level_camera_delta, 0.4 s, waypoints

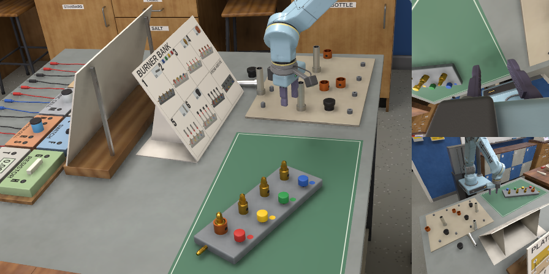R 133 723 1341, 0 100 0, 61 1 79, 44. Base. Camera 860, -6 52 85, 99 11 0

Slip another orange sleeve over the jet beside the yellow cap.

R569500627500497499500
